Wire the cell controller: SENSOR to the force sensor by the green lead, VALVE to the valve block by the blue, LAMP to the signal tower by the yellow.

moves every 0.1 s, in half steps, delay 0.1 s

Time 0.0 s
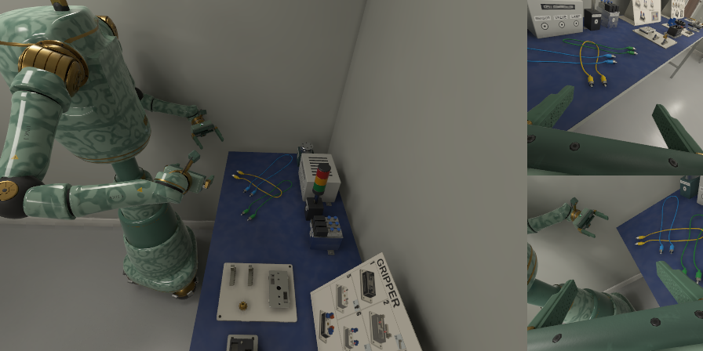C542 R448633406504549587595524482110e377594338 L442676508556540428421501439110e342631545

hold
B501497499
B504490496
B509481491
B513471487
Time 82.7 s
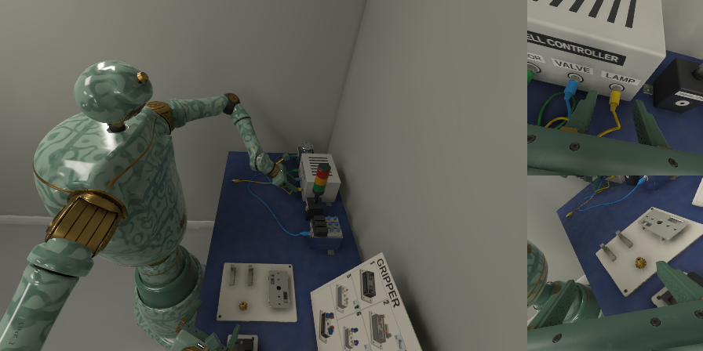C542 R476677311525549583588524460110e391640259 L542691452578563504504500400049e468616501

L471498518500464500500
L471502518500460500500
L471500516500460500500
L471500516500460500500
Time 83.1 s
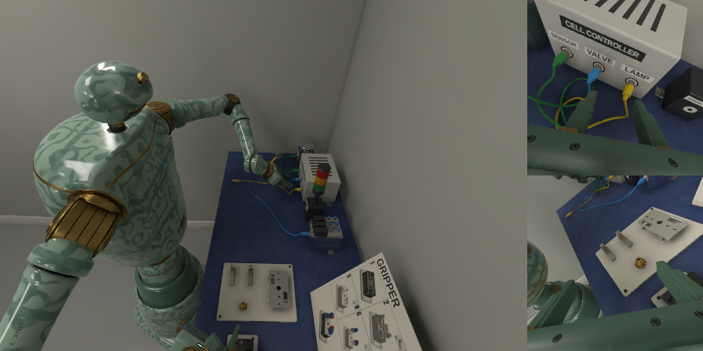C542 R476677311525549583588524460110e391640259 L536690456574563524531500405049e469619499

L471500516500460500500
L469502517500460500500
L469502517500460500500e517510474
L468502515500460500500
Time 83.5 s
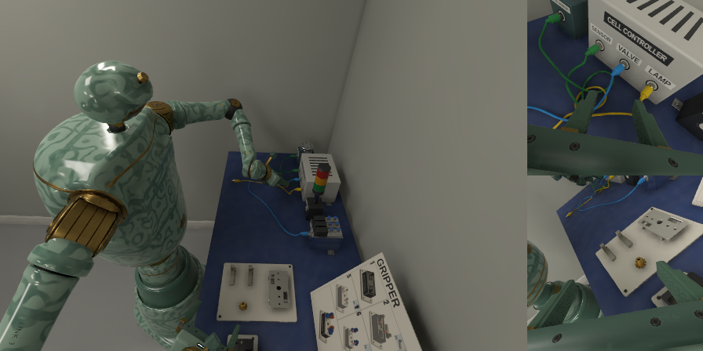C542 R476677311525549583588524460110e391640259 L529690459564563544556500417049e472622495

L469500517500458500500
L469500517500458502500
L468500515500460502500
L466500513502460500500
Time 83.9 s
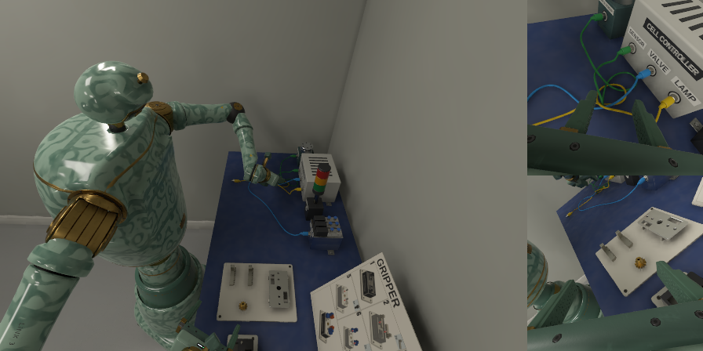C542 R476677311525549583588524460110e391640259 L524690462551563559576500435049e474623491

L466500513502460500500
L466500513500458500500
L466500513500458500500
L466500513500460500500
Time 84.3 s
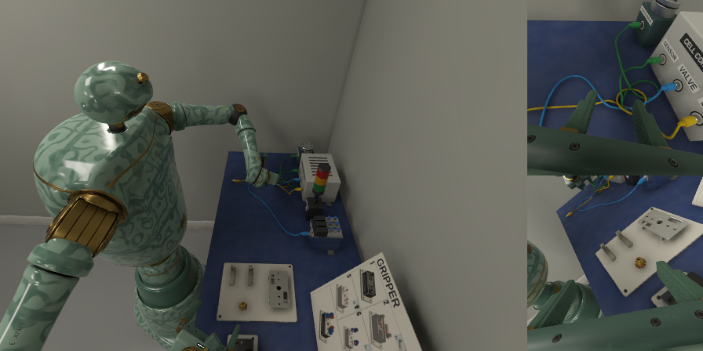C542 R476677311525549583588524460110e391640259 L516690465532563571591500459049e477622487

L466500511500460500500
L466500511500460500500
L465500509498460502500
L465500509498460502500
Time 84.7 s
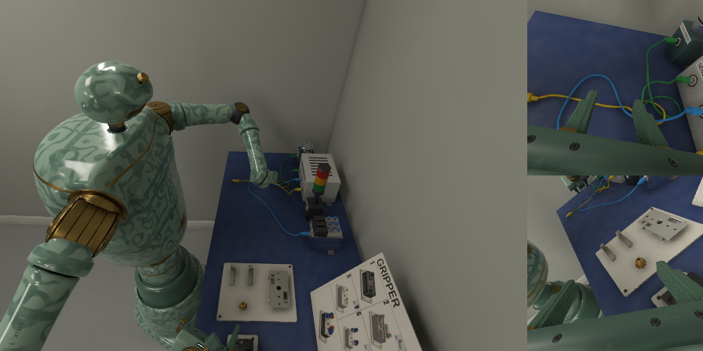C542 R476677311525549583588524460110e391640259 L508690468507563578600500491049e480617482

L467498509500460500500
L467498509500460500500
L465498507500460500500
L465500507500460500500
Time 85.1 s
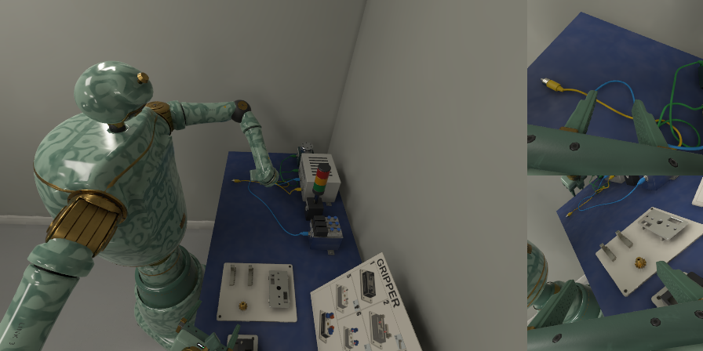C542 R476677311525549583588524460110e391640259 L502690470486563577598500517049e481615481

L467500507500462500500
L467500507500462500500
L467500507498460500500
L467500507498460500500
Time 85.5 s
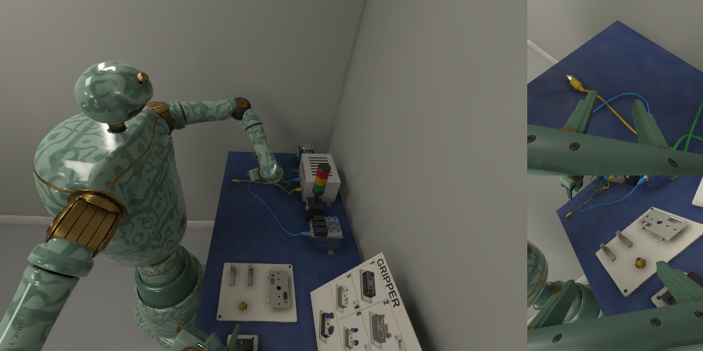C542 R476677311525549583588524460110e391640259 L494690471465562570589500545049e481612481

L469498507500462500500
L468498505500462500500
L468500503500462500500
L468500505500460502500
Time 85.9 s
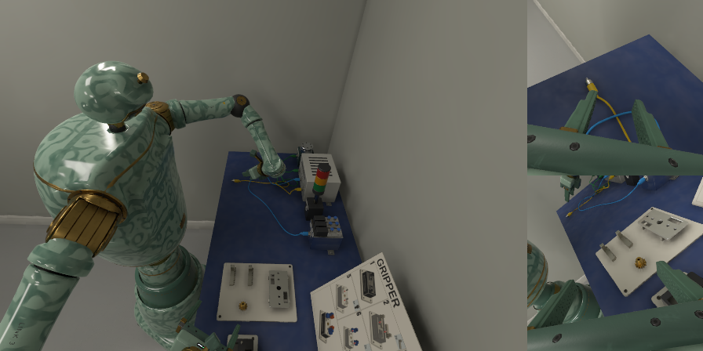C542 R476677311525549583588524460110e391640259 L488690473447563557573500569049e479611485

L468500505498460502500e484506530
L470500504498462500500e476510540
L470500504500462500500e474510540
L470498502500460500500e472506541
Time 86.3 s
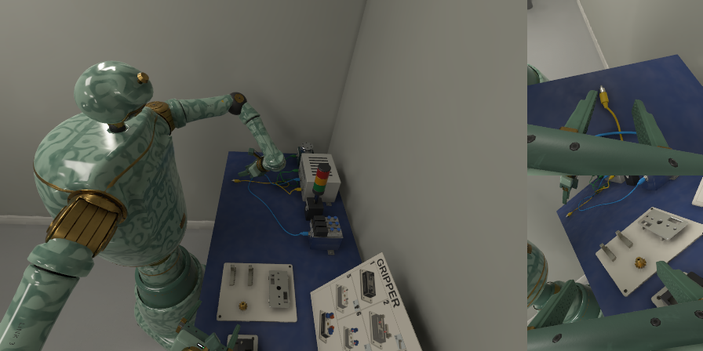C542 R476677311525549583588524460110e391640259 L481690473432563539550500587049e475611491

L472504502500460500500
L474516501500462500500e473518534
L478526501500468500500e474530530
L484532501500476500500
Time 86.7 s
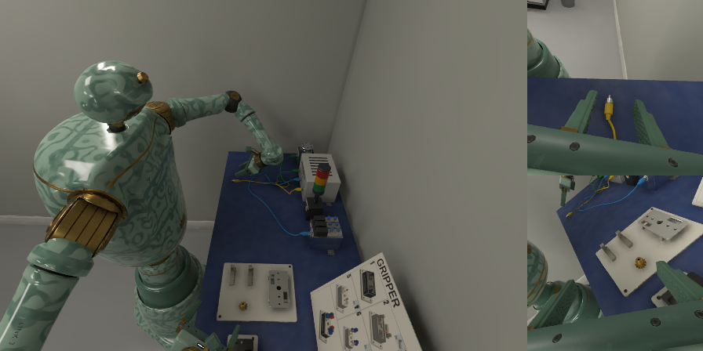C542 R476677311525549583588524460110e391640259 L475692473424563517522500598049e470614499

L492528500500484500500
L498514500
hold
hold
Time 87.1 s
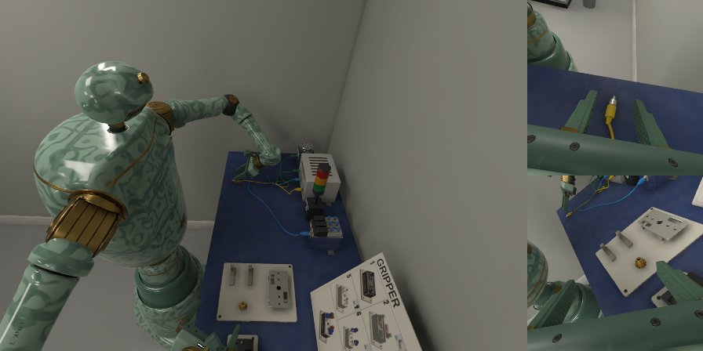C542 R476677311525549583588524460110e391640259 L473697474422563508510500600049e467618501

hold
hold
L498514498500502500480
L496530499500506500500
L494540501
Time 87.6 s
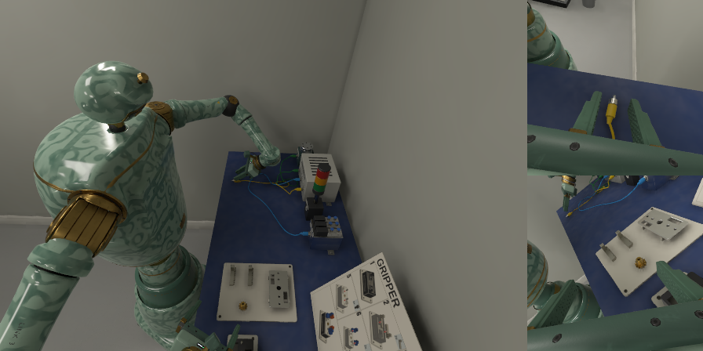C542 R476677311525549583588524460110e391640259 L472700474422562509512500599029e468621500

L494540501
L494530501500502498500
L498516500
L500506500
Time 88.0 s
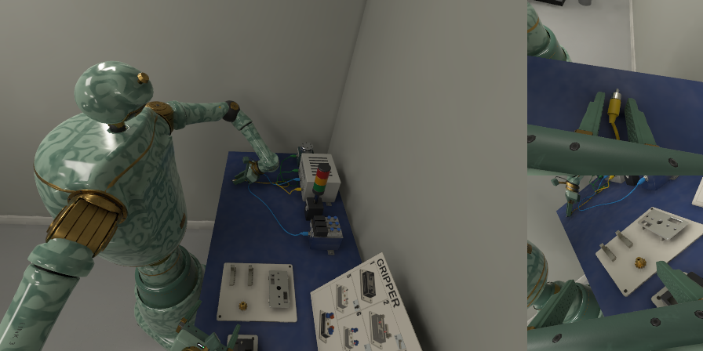C542 R476677311525549583588524460110e391640259 L471707474423563510513500599029e468625499

hold
hold
L500504500500500500471
hold
hold
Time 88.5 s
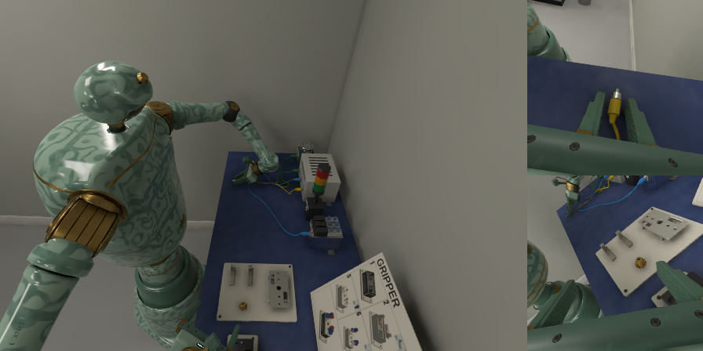C542 R476677311525549583588524460110e391640259 L471707473423562510513501599023e468625499

hold
L500500502
L500484502
L500464500
L502446498500504500500
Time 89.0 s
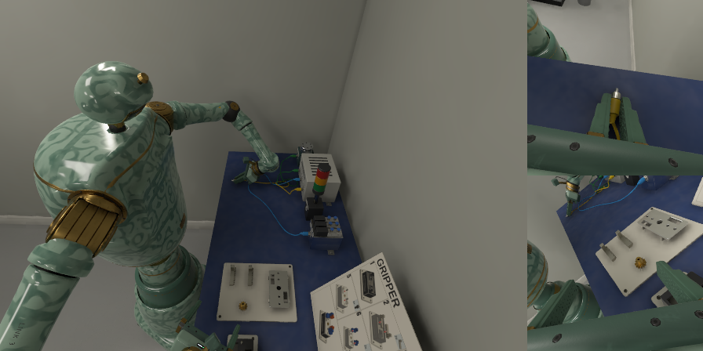C542 R476677311525549583588524460110e391640259 L472706474423563510514500599013e468624499

L505442495500512500500
L514458491500522502500
L522480487500532502500
L525494484500536502500
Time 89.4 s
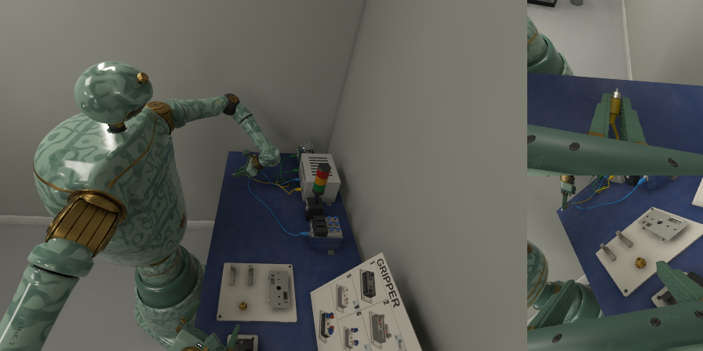C542 R476677311525549583588524460110e391640259 L473695473424563517522500598013e469617500

L525496484500538500500
L525498484500538500500
L527498484502538498500
L527498482500538498500
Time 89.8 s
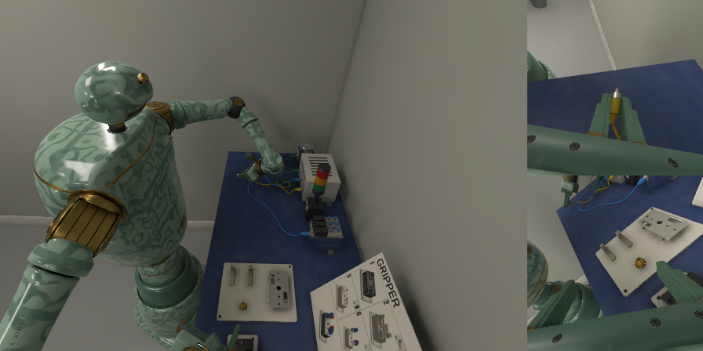C542 R476677311525549583588524460110e391640259 L480694469433562540551500586013e477617489

L529498482500538500500
L529498484500536500500
L527498484500536500500
L529498482500538500500
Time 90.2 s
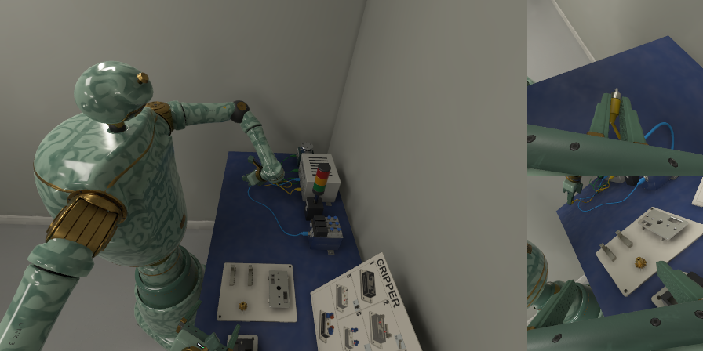C542 R476677311525549583588524460110e391640259 L486694465446563556573500569013e480617481

L529498482502538500500e509510474
L529498482500538498500
L529498484500538498500
L529498482500538500500
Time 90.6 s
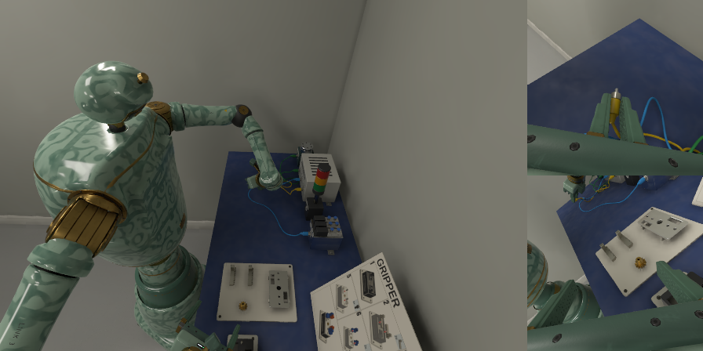C542 R476677311525549583588524460110e391640259 L493693461465563569589500545013e482619476

L530498479500536500500
L530498479500536500500
L530498479500538500500
L530498479500538498500
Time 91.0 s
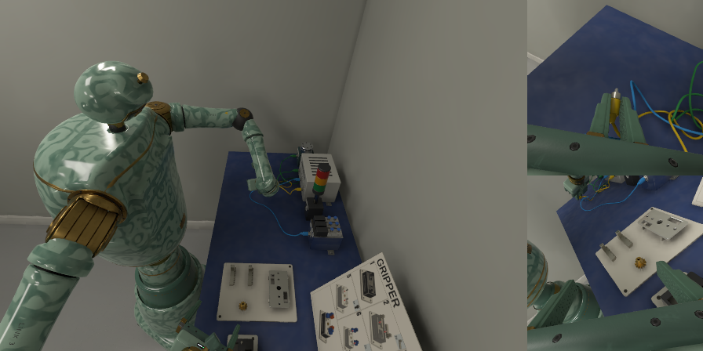C542 R476677311525549583588524460110e391640259 L499693457485563576598501519013e483620472

L530498479500538498500e503504487
L530498479500538500500
L532498477502538500500
L530498477500538500500
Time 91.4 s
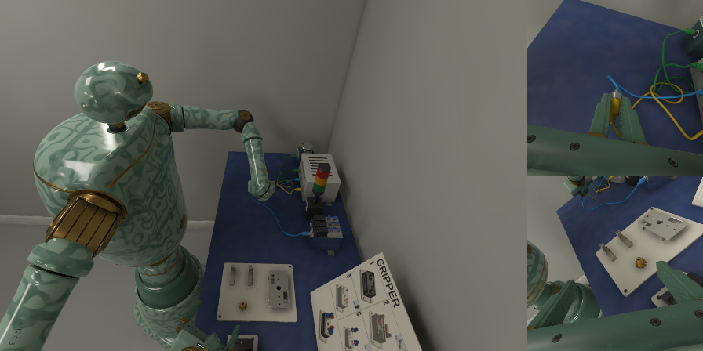C542 R476677311525549583588524460110e391640259 L506693452507563577600500490013e484622470

L530498477500538500500e498510500
L530498477500536498500e498504500
L530498475500536498500
L531498475500538500500
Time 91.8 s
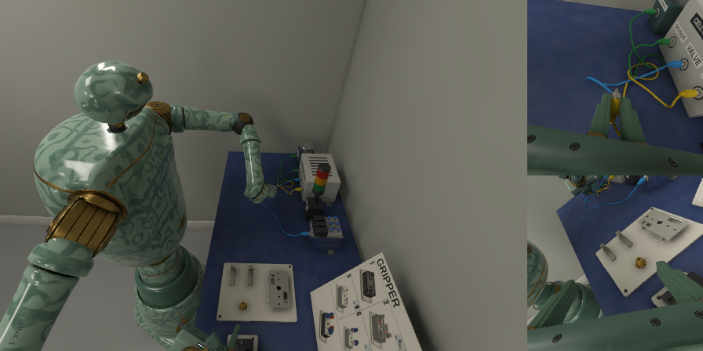C542 R476677311525549583588524460110e391640259 L513693447528563572593500464013e483624470

L530498475500538500500
L530498475500538498500
L529498473500538498500
L529498473500538500500
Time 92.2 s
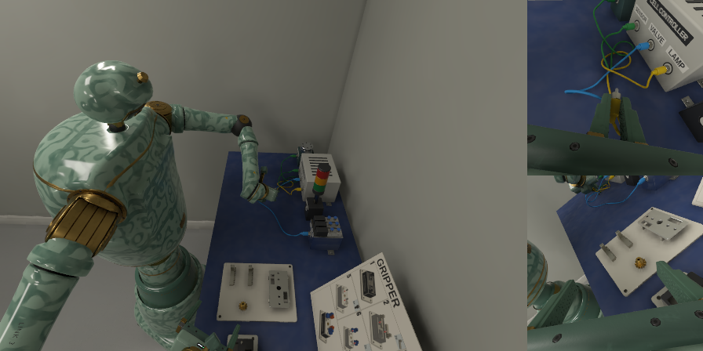C542 R476677311525549583588524460110e391640259 L520693441547563561579500439013e481628473

L529498473500538500500e490514521
L529498473500538500500e490510521
L527496472500538498500
L527496472500538498500
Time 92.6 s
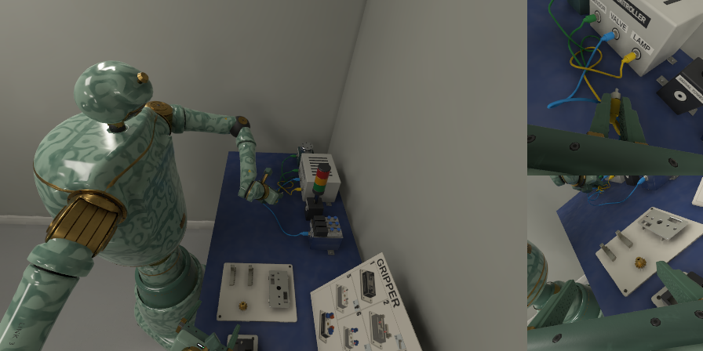C542 R476677311525549583588524460110e391640259 L526692435562563546559501419013e479630477

L527498472500538500500
L526498470498538500500
L526498470498538500500
L524498470500540500500
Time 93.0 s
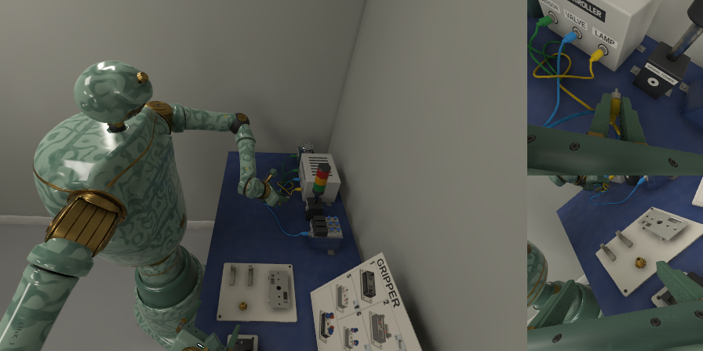C542 R476677311525549583588524460110e391640259 L532692429573563527535500406013e479627480

L527498472500538500500
L526510476498536500500
L526522480498534500500
L522528487500526500500
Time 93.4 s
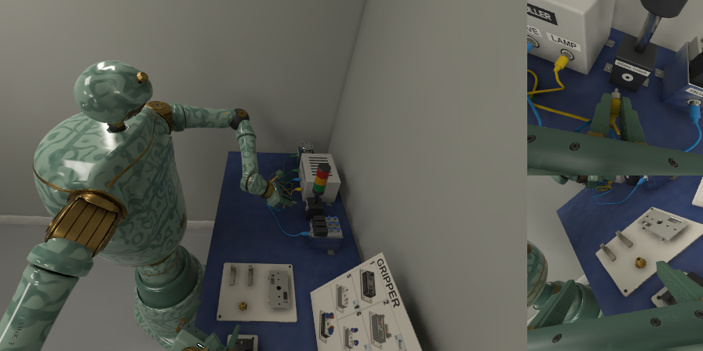C542 R476677311525549583588524460110e391640259 L537693424577563509511500401013e479625482

L515528495500516500500
L508518498
hold
hold
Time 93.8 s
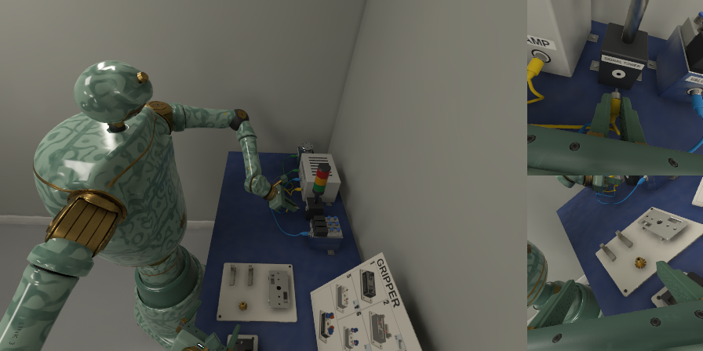C542 R476677311525549583588524460110e391640259 L541698422578563498497500400013e478626482

hold
hold
hold
L498498502
hold
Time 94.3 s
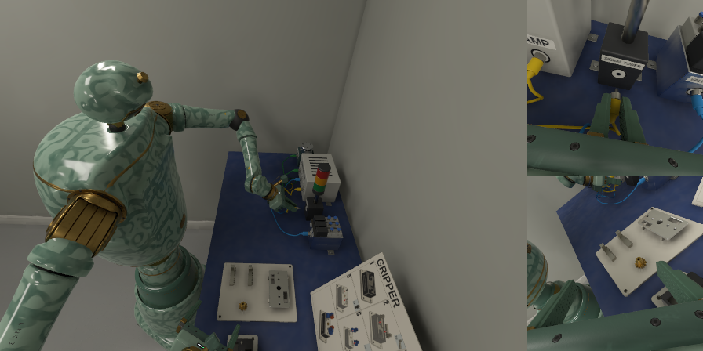C542 R476677311525549583588524460110e391640259 L541698422578563498498500400013e478626482

hold
hold
L515498501
L529496500
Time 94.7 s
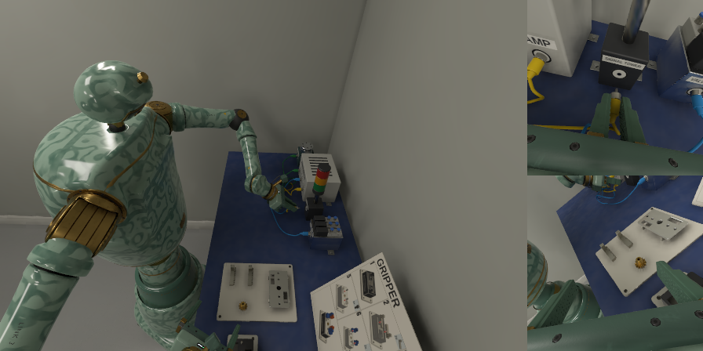C542 R476677311525549583588524460110e391640259 L542698422578563498498500400013e479625482

L532496497
L528496498
L524498499
L522498499
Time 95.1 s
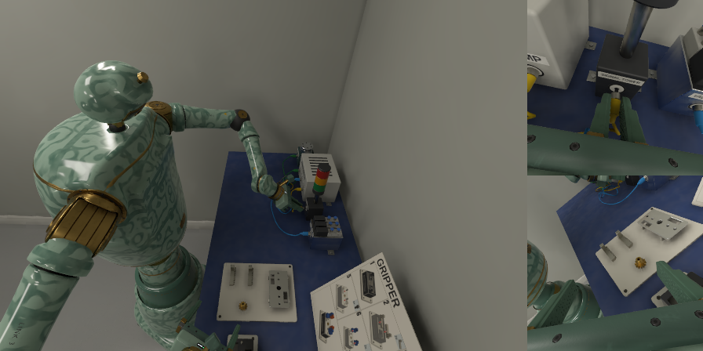C542 R476677311525549583588524460110e391640259 L548698422577564498498500400013e480625479

L524496499e506494489
L525498501e506496489
L523498501e503498493
hold
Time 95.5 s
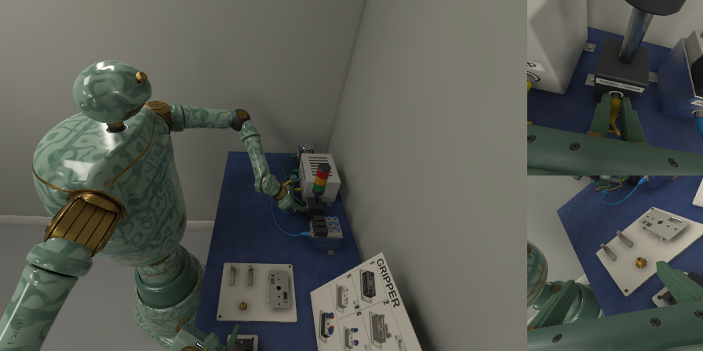C542 R476677311525549583588524460110e391640259 L550698422577564498498500400013e480624478

hold
hold
L506496501
L498496500
L496496499
